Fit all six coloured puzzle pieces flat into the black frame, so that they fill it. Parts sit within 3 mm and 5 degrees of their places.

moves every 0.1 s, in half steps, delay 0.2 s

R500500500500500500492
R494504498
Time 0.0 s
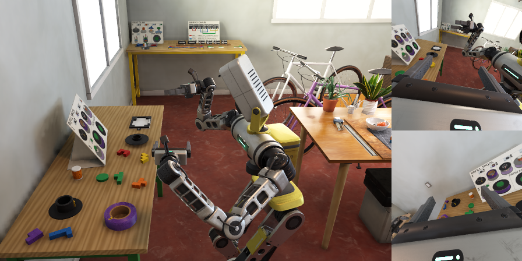C527 R466637628406507468472531591110e513700675 L479652528499507600600502501110e530699466

R482510493
R463520485502500498500
R441532478504500494500
R426542471507500490500
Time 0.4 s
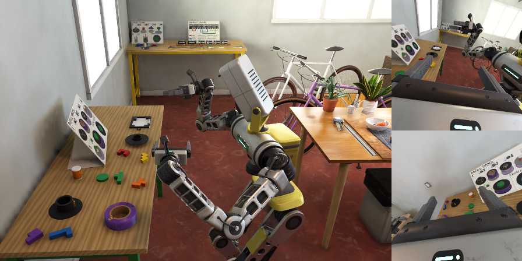C527 R463639627406507468472531591102e514701674 L479652528499507600600502501110e530699466

R418548468511500487500
R416548466513500483500
R416550468513500481500e478456504
R416550468514502479500e459466485
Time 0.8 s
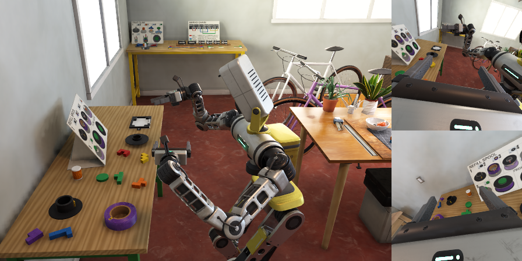C527 R446649620407518469474527593102e514700675 L479652528499507600600502501110e530699466

R416550468516502479500e443482462
R418552468516502477500
R420554466514502477500
R426558463514502479500
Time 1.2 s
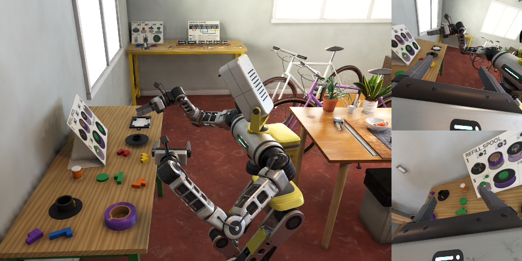C527 R428660613411536473479520596102e505692672 L479652528499507600600502501110e530699466

R433564459514504477500
R445572458514504477500
R463580453514504477500
R487588453512504477500
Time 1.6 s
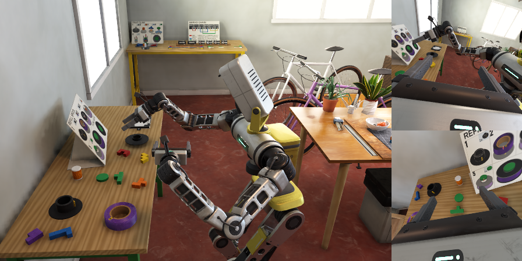C527 R412674604418554480484513598102e493692658 L479652528499507600600502501110e530699466

R509590453512506477500
R527590458512506477500
R537590461512506477500
R533588464510506479500
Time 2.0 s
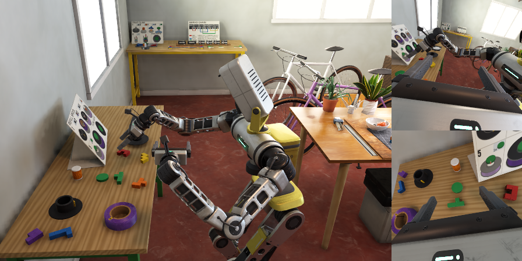C527 R411693594429569489490506599102e488695648 L479652528499507600600502501110e530699466

R520584467507504484500
R506574476505502490500
R493560485502502494500
R489540491
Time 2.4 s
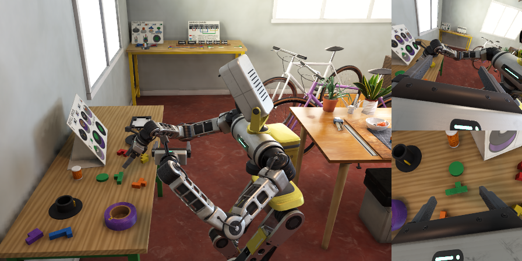C527 R416712587439579496494500600102e488700642 L479652528499507600600502501110e530699466

R490526495
R492512499
hold
hold
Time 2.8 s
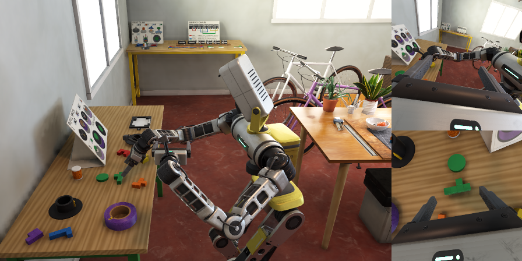C527 R414721585440580497495500600102e488703640 L479652528499507600600502501110e530699466

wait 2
R494506500
R486514499
R478524496
R472532498
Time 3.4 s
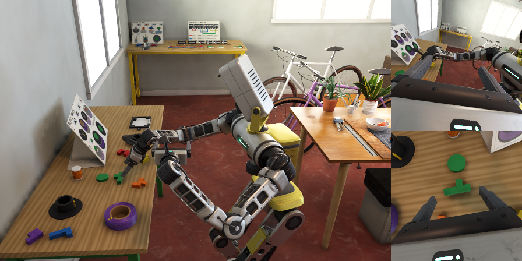C527 R413721585440580497495500600102e488703639 L479652528499507600600502501110e530699466

R474534498
R482530499
R490520499
R494512500
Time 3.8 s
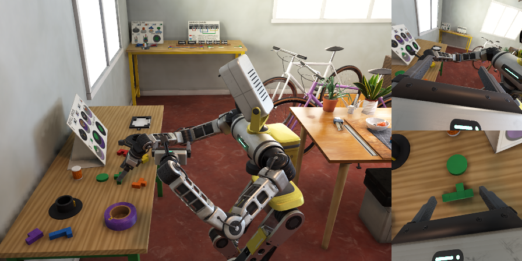C527 R408728585440580497495500600102e488704637 L479652528499507600600502501110e530699466

hold
hold
R500500498500500500460
R500500500500500500460
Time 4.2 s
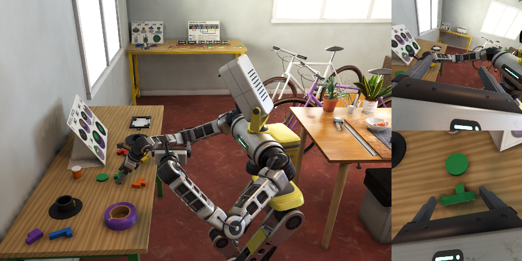C527 R406731585440580497495500600102e488705636 L479652528499507600600502501110e530699466

R500500500500500500460
R500500500500500500490
R500500500500500500490
R500500500500500500490
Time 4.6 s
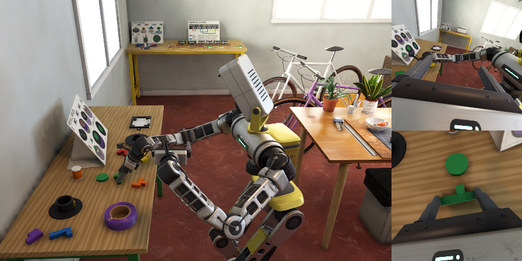C527 R406731585440580497495500600080e488705636 L479652528499507600600502501110e530699466

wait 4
R500490500
R500476500
R502456500
R506440500
R512434503
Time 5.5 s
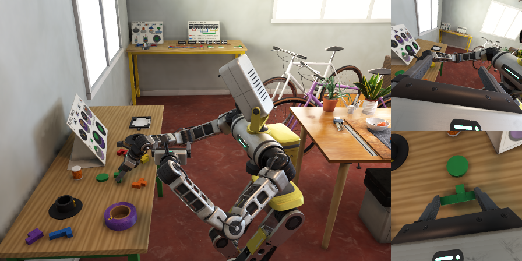C527 R406728585440580497495500600080e488704636 L479652528499507600600502501110e530699466

R518438505
R522450506e496488506
R520464505e500496504
R514476503e500494506
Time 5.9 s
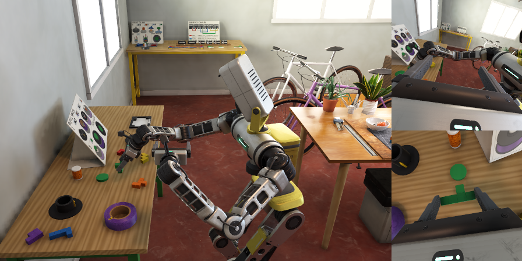C527 R410713585440580497495500600080e486699637 L479652528499507600600502501110e530699466

R508486503e497488510
R504494500
hold
hold
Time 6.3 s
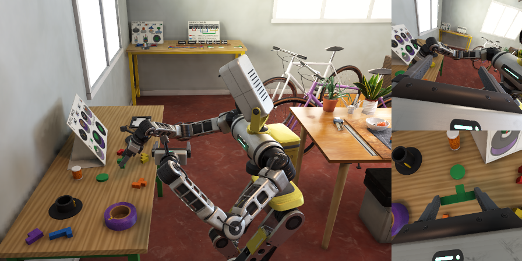C527 R412709586440580497495500600080e485697638 L479652528499507600600502501110e530699466

hold
R500496500 L500496500
R500486500e502486502 L500486500e500486500
R500472500e502470502 L500472500e502470500
R500458500e502460502 L502460500e500460500
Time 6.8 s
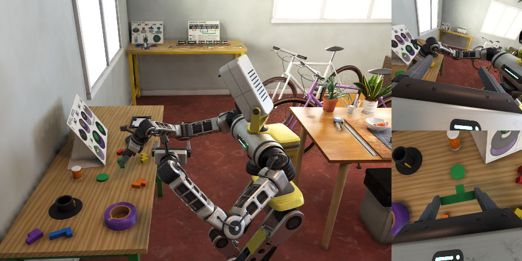C527 R412708586440580497495500600080e485697638 L479651528499507600600502501110e530699466

R500450500e498456500 L500450500e498454500
R500450500e498456500 L500450500e496454500
R500458500e500460500 L500458500e498458500
R500462500e502462502 L500462500e500462500
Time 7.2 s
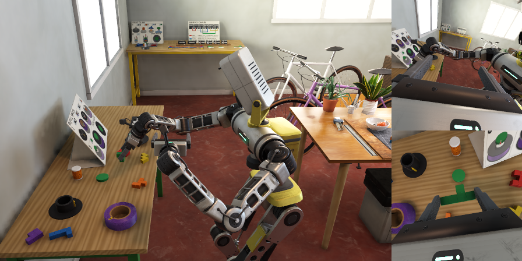C527 R412698586440580497495500600080e485689638 L479641528499507600600502501110e530690466

R500462500e502462502 L500462500e500462500
R500460500e500462500 L500462500e500462500
R500462500e500462500 L500464500e500462500
R500462500e502462502 L500462500e500462500
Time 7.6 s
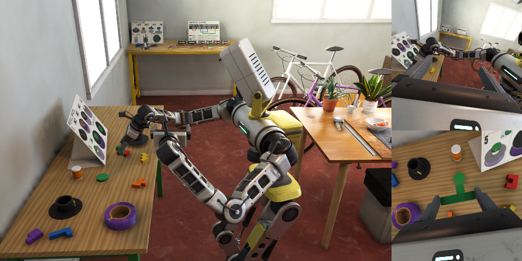C527 R413689586440580497495500600080e485680638 L479633528499507600600502501110e530681466

R500462500e502462502 L500462500e500462500
R500466500e502464502 L500468500e502466500
R500480500e504474502 L500480500e506474500
hold
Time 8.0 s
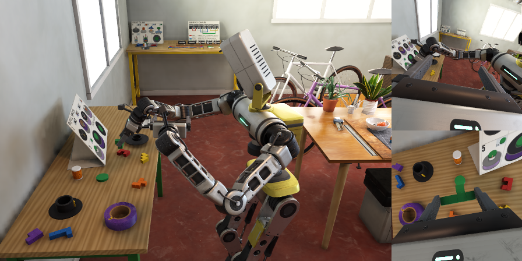C527 R413681586440580497495500600080e485671638 L479624528499507600600502501110e530673466

R500500500
hold
hold
hold
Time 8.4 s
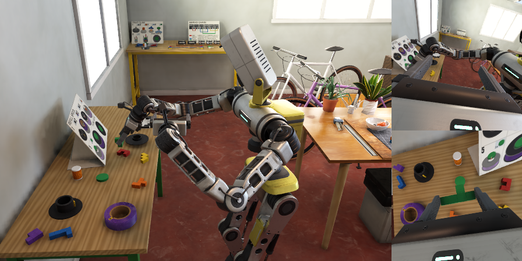C527 R412680586440580497495500600080e485668639 L479623528499507600600502501110e530670466

B500500498
B500500491
B500500481
R500500502 B500500469
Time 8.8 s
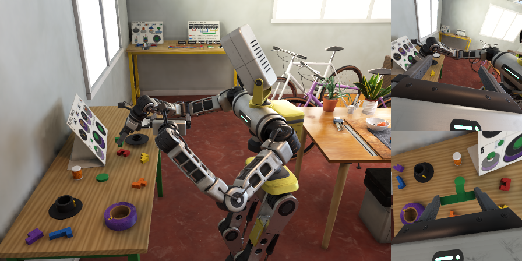C527 R413679587440580497495500600080e485668639 L479623528499507600600502500110e530670466

R500500504 L500500502 B500500458
B500500449
L500500504 B500500441
B500500434
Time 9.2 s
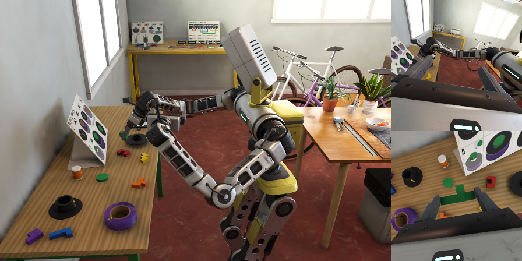C527 R416679605440580504506500600080e492668647 L475623539510507599599502490110e521670471

R502500502 B500500429
B500500426
L500498500 B500500424
B500500424
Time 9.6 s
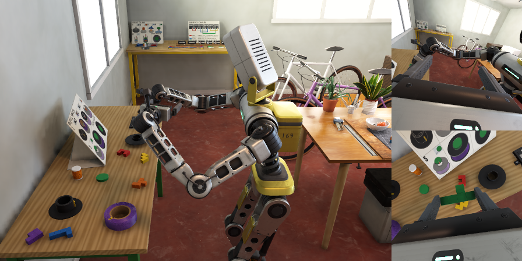C527 R427679638442580516526500596080e510668663 L471623562531507595595502469110e503670484

B500500426
B500500430
B500500435
B500500442
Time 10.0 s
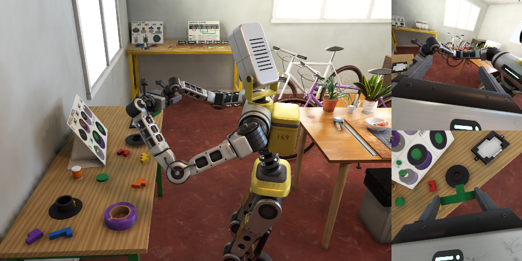C527 R447679671447580529548500588080e534668676 L473623587552507585585502448110e486669504

L500500498 B500500450
R498498498 B500500460
B500500470
B500500482
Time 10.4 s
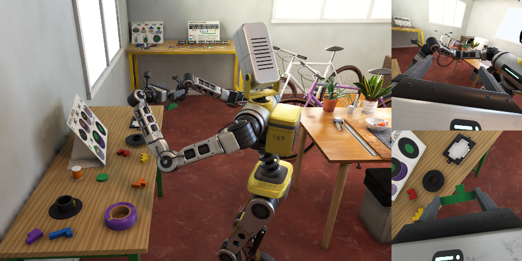C527 R465679690452580537561500579080e554668683 L477623603564507576576502435110e476670522

R498500498 L498500498 B501500493
B507500499
L498500498 B517500500
B530500500
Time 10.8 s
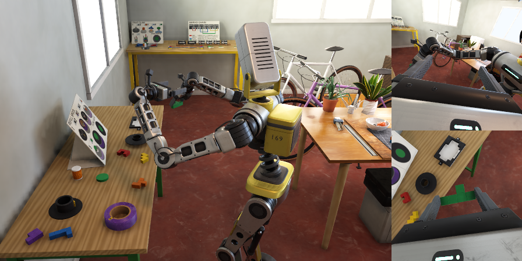C527 R472679697455580540566500575080e561668684 L479622609569507572572502431110e473670529

B542500500
B551500500
B557500500
B561500500
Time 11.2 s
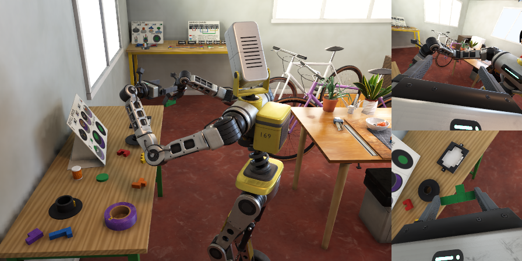C527 R459679704455580540566500575080e550668690 L466622616569507572572502431110e462670534

B562500500
B560500500
B556500500
B549500500
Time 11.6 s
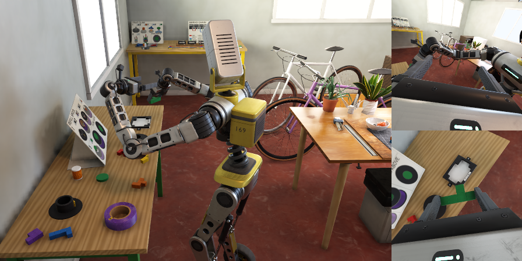C527 R435679717455580540566500575080e527668702 L442623629569507572572502431110e439670547

B540500500
B529500500
B517500500
B506500502
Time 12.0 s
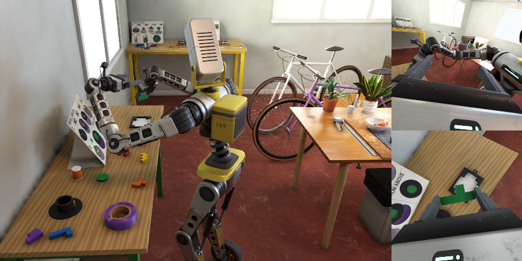C527 R417680727455580540566500575080e507668713 L423623639569507572572502431110e419670558

B500500513
B499500530
R496500498 B500500547
L496502498 B501500557
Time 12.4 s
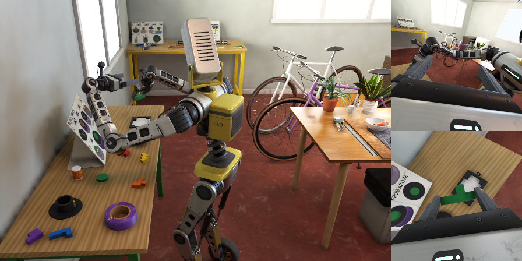C527 R411679725454580538564500577080e501668714 L421622637567507574574502433110e416670558

R498500498 L498500496 B501500559
B500500554
B500500542
L502500502 B500500524
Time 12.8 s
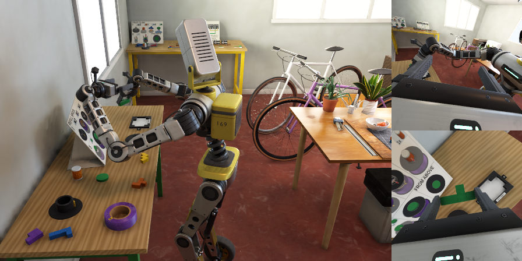C527 R391679704448580530550499587080e483668710 L415623619553507584585502447110e424670541

R502500502
R502500504 L500500506
L500500504
hold
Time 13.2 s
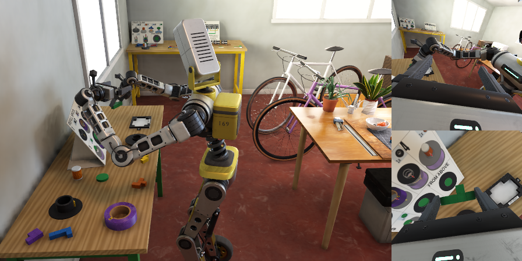C527 R384679695446580527544499590080e473668706 L414623612548507588588502452110e429670533

hold
R507506509
R515514521500498500500
R525528540500494500500
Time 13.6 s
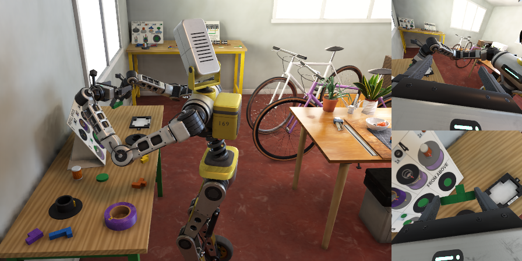C527 R385679696446580527544500590080e474668706 L414623613548507587588502452110e429670534

R536540555500488500500
R545546565500482500500
R549550570500478500500
R549552570500476500500
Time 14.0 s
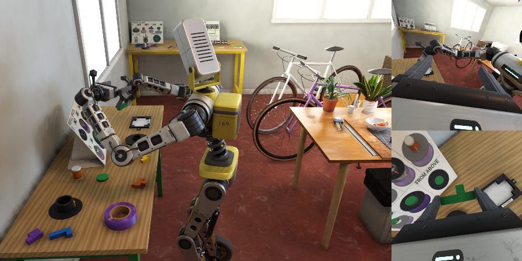C527 R391687706445580523538500592080e483670712 L414623613548507588588502452110e429670534

R549552570500476500500
R549552572500476500500
R549554570500476500500
R547558568500476500500
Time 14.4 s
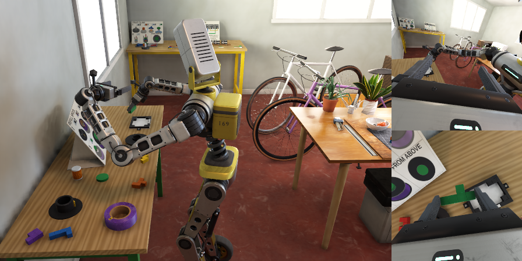C527 R402698722441580513521499598080e503670721 L414623613548507588588502452110e429670534

R545560565500476500500
R542562557500480500500
R535562547500484500500
R524556534
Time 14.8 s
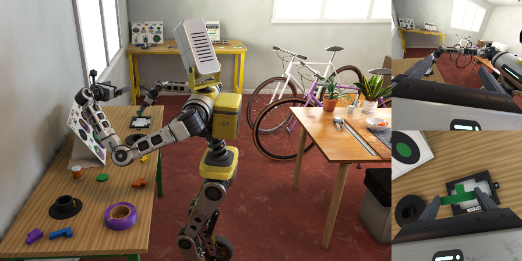C527 R413711736440580502503500600080e516667725 L414623613548507588588502452110e429670534

R513548519502496500500
R505534508
R504522502
R500510500
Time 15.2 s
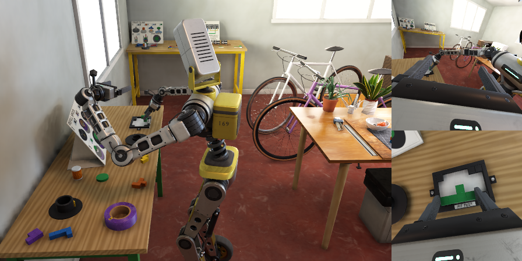C527 R417723743440580498496499600080e519668725 L414623613548507588588502452110e429670534

hold
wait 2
R500502500
R498504502498498500500
R498506504
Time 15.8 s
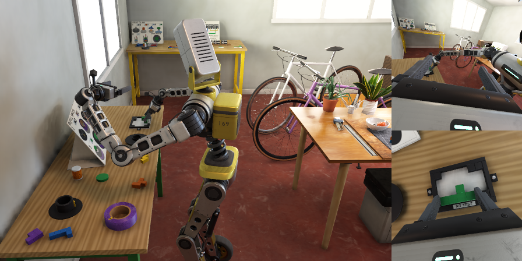C527 R417725743440580499496499600080e519670724 L414623613548507588588502452110e429670534

R498508504
R500510500
R500510500
R502510500
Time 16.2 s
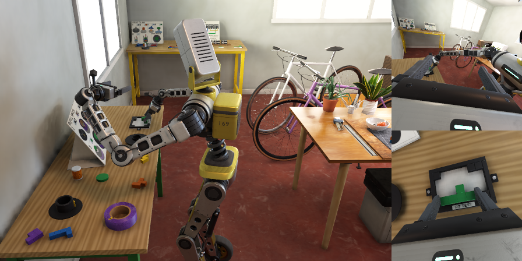C527 R417726744440580497495500600080e518671724 L414623613548507588588502452110e429670534

R502508500
R502508500
R502510498
R502510498
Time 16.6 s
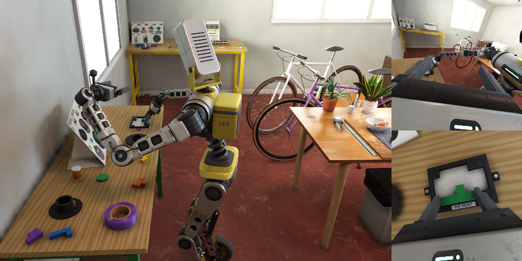C527 R417728743440580497495500600080e518671723 L414623613548507588588502452110e429670534

R500508500
R500506500
hold
hold
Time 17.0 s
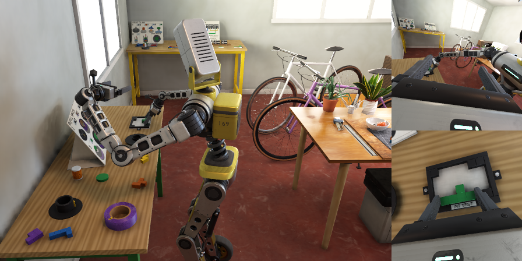C527 R417730743440580498496500600080e518672723 L414623613548507588588502452110e429669534

R500500500500500500500
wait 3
R500502500500500500514
R500502500500500500508
hold
